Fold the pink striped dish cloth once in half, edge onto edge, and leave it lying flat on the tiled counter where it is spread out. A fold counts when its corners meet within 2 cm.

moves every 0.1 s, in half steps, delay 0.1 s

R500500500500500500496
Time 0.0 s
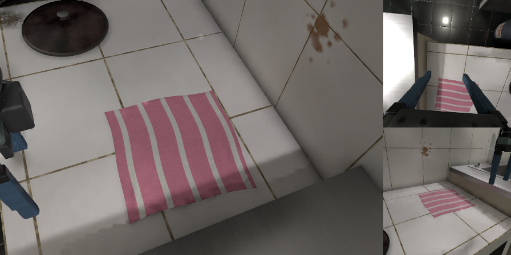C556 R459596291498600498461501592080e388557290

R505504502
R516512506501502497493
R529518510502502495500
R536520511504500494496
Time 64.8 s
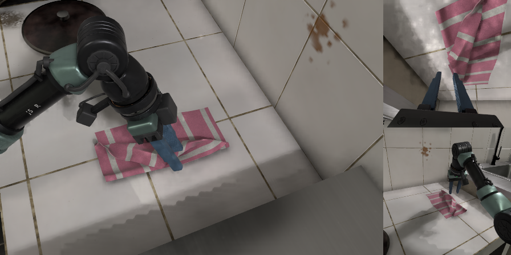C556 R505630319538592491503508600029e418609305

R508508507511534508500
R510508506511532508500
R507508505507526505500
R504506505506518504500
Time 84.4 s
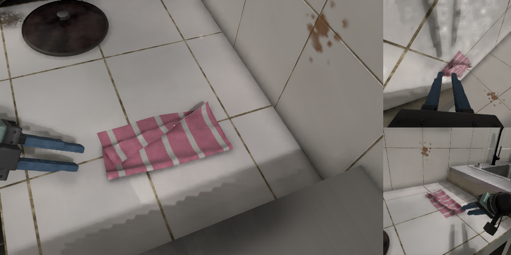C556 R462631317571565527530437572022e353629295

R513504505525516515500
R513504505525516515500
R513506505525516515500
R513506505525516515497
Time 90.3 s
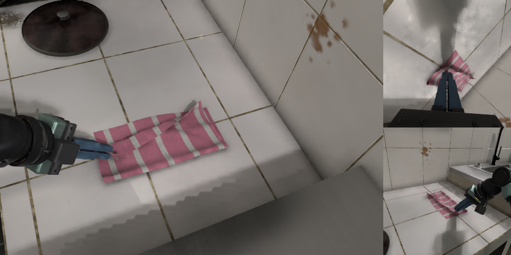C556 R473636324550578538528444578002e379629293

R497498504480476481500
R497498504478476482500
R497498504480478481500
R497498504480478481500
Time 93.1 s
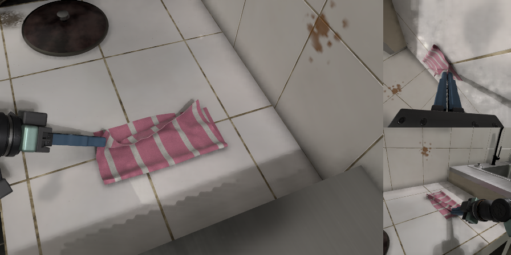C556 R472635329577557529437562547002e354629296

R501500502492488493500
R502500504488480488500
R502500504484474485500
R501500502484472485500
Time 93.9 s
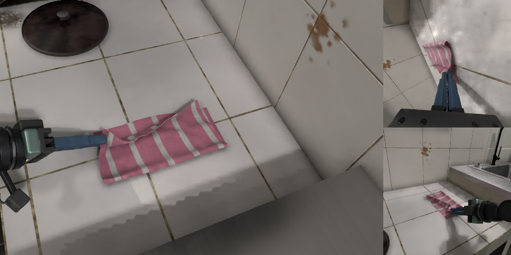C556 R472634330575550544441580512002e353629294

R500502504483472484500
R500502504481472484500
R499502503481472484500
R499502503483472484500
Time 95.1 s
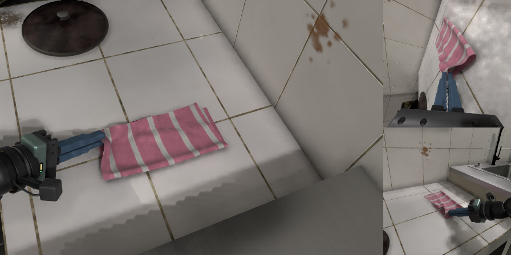C556 R470635334562545564487586451002e360630292

R499502503489488490500
R500502500495494494500
hold
hold
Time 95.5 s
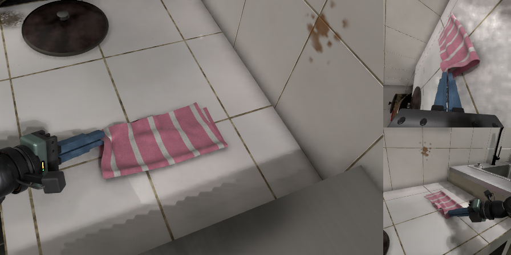C556 R470635334560546566497583445002e361630292

R498500501500500500515
R498498501500500500511
R498502501498500501500
R500500504499502503500
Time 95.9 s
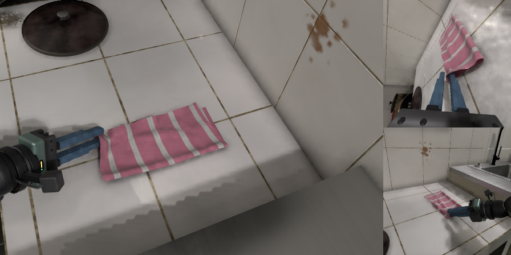C556 R470634334560545566498584445012e361630292

R494498510501508506500
R487500515503516510500
R482500518506520513500
R477498522509522514500
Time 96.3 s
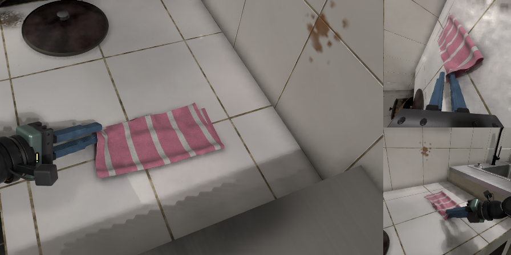C556 R468634337563548561489584447013e359630292

R473496526509526514500
R474494528509526514500e469494508
R484494519
R495498504501504502500
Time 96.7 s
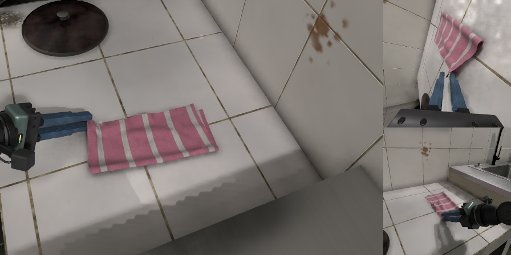C556 R463633342568550553471585456013e351628292

R498500501
hold
R498500501501500502500
R496502500502504504500
R493502499502508504500
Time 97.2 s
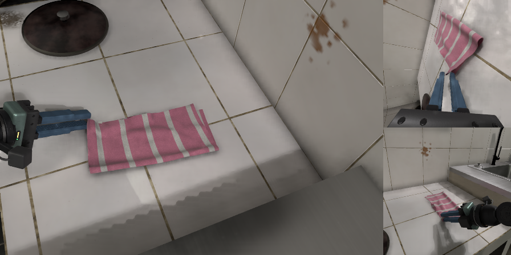C556 R463633342568551552471585456013e351628293

R488502497505512506500
R485500496506514508500
R484498499507518510500
R487496500507518510500
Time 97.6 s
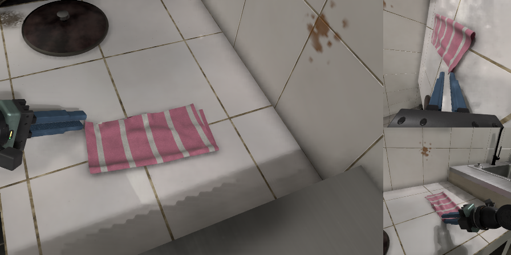C556 R461634342570552549464585461013e347627293

R489494501504514509500
R494494501503512507500
hold
hold
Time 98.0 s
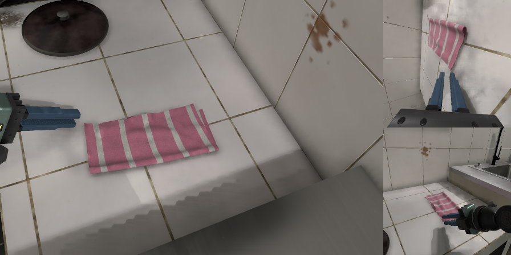C556 R458633342572555542453583470013e345627294

hold
R501492502503504505500
R504482505507510510503
R510476502510518515500
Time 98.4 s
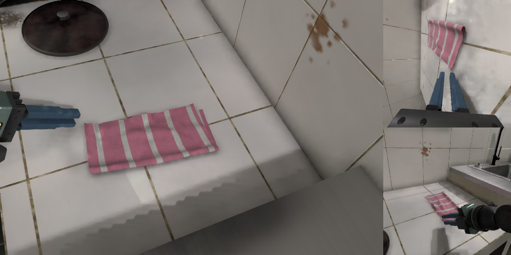C556 R458632342572556541451583472013e346627294

R513472500512522521500
R519478502514524520500
R523486502513526518504
R530490503513528518500
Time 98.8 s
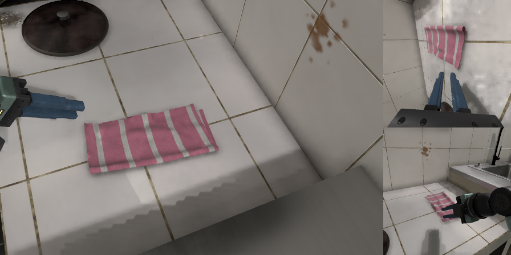C556 R461627342570562536437577488016e357629296

R538492504515528517500
R545496505517526516500
R550496503515528517504
R555496503515528517500
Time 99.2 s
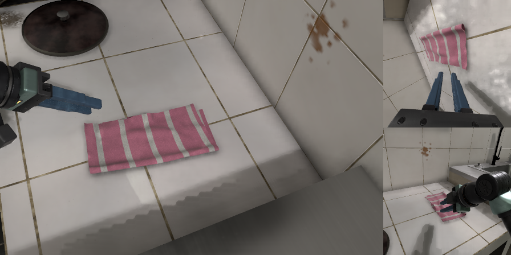C556 R469625342568568529428568510020e372630296

R556496506514528515500
R555496504514526515500
R552496502514526515505
R547498502514528515500
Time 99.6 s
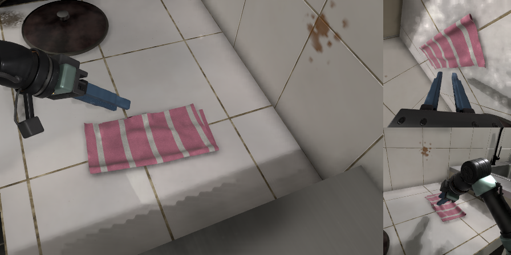C556 R480625343565573522424558531024e390626297

R546498504516530515500
R546500503515530513500
R543500502511530510503
R541500498511532510500
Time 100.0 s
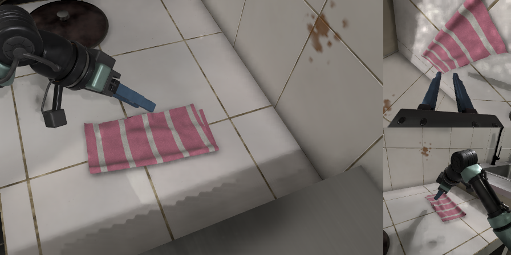C556 R492625343560578517429543555029e402621299

R541500498513532509500
R541500498512532507500
R539502499511530508504
R539502499511530510500
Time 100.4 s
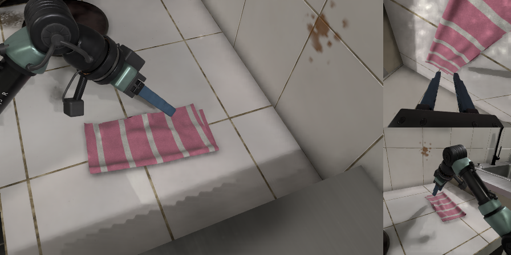C556 R501625342557581509442532575032e410616303

R539502499513532509500
R539502497513532509500
R536502496511532510503
R537504493511532510500
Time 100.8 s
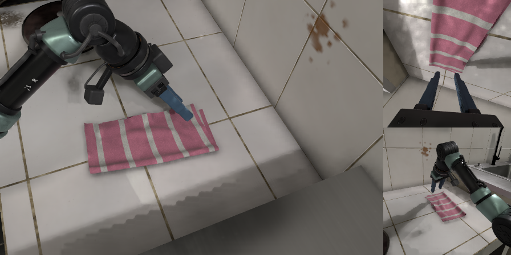C556 R509626342552585504460520589036e418609307

R535504494511530508500
R529502495510524506500
R519502498507518505500
R511502499
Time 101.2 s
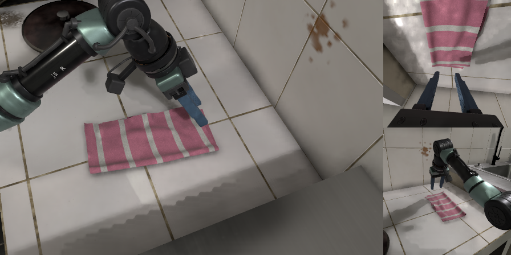C556 R516627341547589500480511597039e424601311

hold
hold
hold
R504508500
R511514499
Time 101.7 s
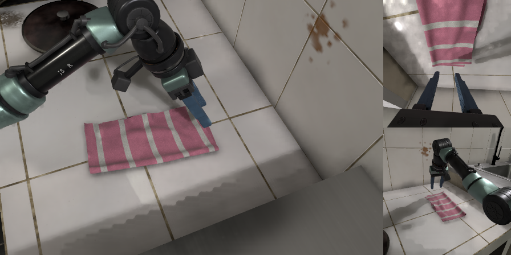C556 R517627341545589499484509598039e425599311

R517522498
R517528498
R513532500
R507530501
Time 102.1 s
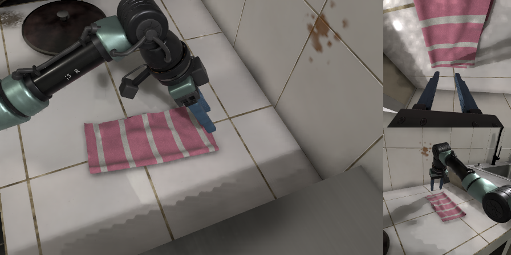C556 R520631341545589499484509598039e426598311

R503526501
R501520502
R501512502
hold
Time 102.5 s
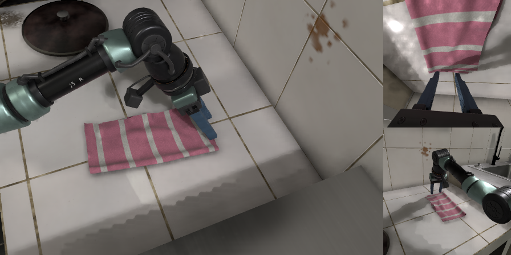C556 R521638341545589499484509598039e425598312

hold
hold
R499504498503506501500
R498506496504510500500
R499506498
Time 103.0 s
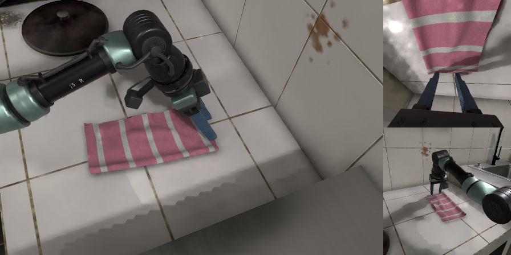C556 R521638341545589499485508599039e425598312

R499506498502502499506
hold
R500506496501498502506
R502506495501496502500
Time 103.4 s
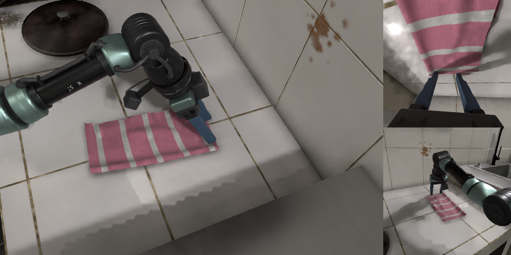C556 R521639340546589500488506599045e425599311

R501506493501496502505
R501504493
R501504493498496501500
hold
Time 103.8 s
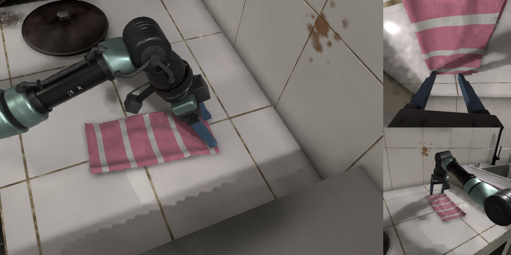C556 R521639339545589502486505599055e425600310

hold
hold
R501506497500500500504
R502506495501498502508
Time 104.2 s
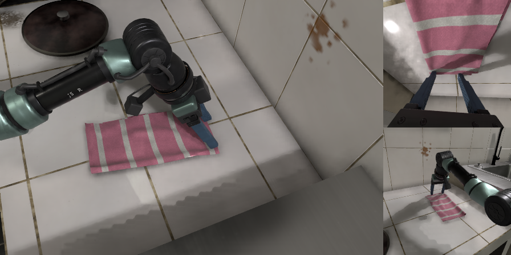C556 R522639339546589502485505599055e425600310

R501506493
R500506496500498500504
R502504495500498500500
R502506495
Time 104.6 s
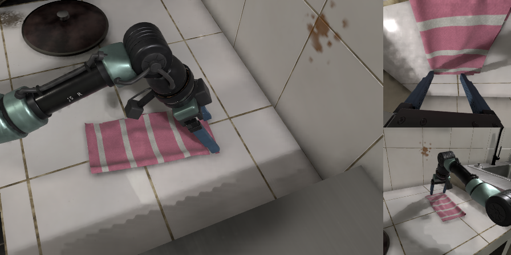C556 R522639338546589504483504599067e425600309

hold
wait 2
R499500498
R500492500498500501490
R498484510498504501490
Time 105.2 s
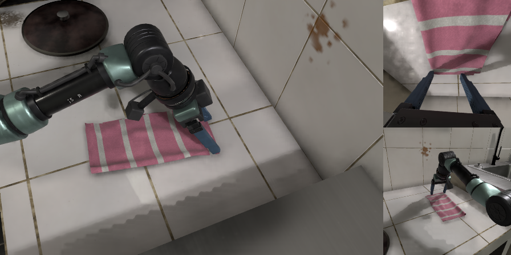C556 R522639337545589505483504598067e425600309

R496478520497508499494
R494482525497510499500
R493490523500508500500
R495494513500504500500
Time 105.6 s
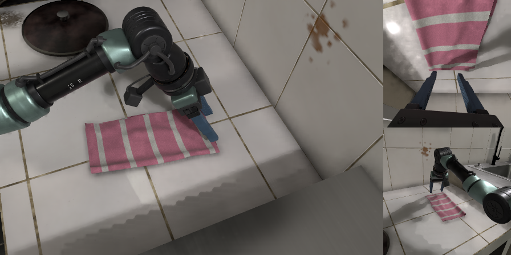C556 R521635341545589501488505599052e425598312

hold
hold
R500500500500500500503
R500498500500500500506
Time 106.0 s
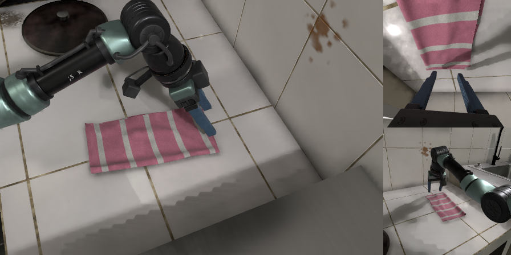C556 R521634343545589500490505599052e425598313

R495488503499498498500
R487474506500496496506
R480458510502496495500e493514490
R476446509501494493505
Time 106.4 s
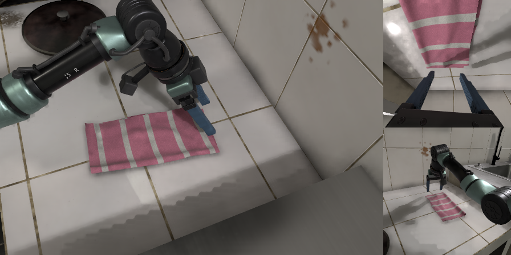C556 R519631343547588501488505599064e425599312

R472442507501492493500
R471440505503494492503
R473440504504496489500
R472442502504496489503
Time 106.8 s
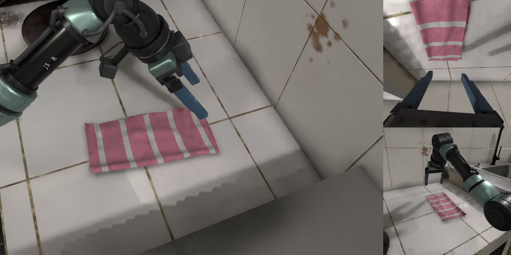C556 R513619345552585505484505599072e423602311

R471442500505496491500
R471442499506496490503
R467442496506494490500
R466444494505494491500
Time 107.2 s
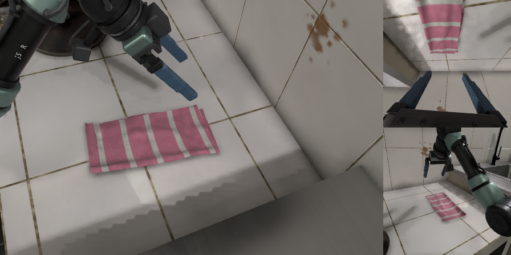C556 R507606345559580510481502598078e421605310

R473454495503496492500
R481466498502498495500
R491482500501500497500
hold
